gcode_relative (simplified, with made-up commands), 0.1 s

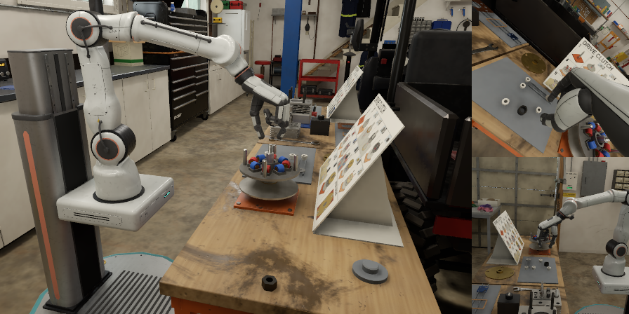R 558 128 119, 4 1 -100, 99 14 4, 21, tips 21 37 177, 21 96 178, 9 62 106, -14 57 94, -31 55 84. Base. Camera 718 -954 419, -23 91 -33, 97 25 1

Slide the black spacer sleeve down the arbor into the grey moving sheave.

G91 G1 X-3.0 Y13.8 Z-11.4 A-0.6 B-0.3 C0.4 S21.4
